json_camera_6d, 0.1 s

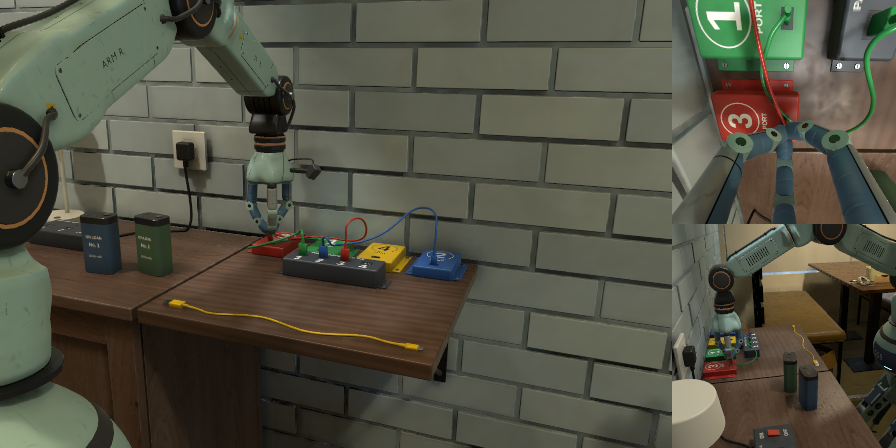R -127 5 1136, -1 97 26, -77 16 -62, 0, tips 0 -2 145, 8 5 145, -8 5 146. Base. Camera 1159, 1 -97 -26
{"arm": {"position": [-0.127, 0.005, 1.136], "rotation": [0.643, 0.207, -0.738, -0.766, 0.157, -0.623], "gripper": 0.000, "thumb": [0.000, -0.002, 0.145], "index": [0.008, 0.005, 0.145], "middle": [-0.008, 0.005, 0.146]}, "base": [0.000, 0.000, 0.000]}

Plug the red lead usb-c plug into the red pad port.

{"arm": {"position": [-0.124, 0.008, 1.138], "rotation": [0.643, 0.206, -0.738, -0.766, 0.157, -0.623], "gripper": 0.000, "thumb": [0.000, 0.007, 0.140], "index": [-0.005, -0.003, 0.137], "middle": [0.006, -0.004, 0.137]}, "base": [0.000, 0.000, 0.000]}
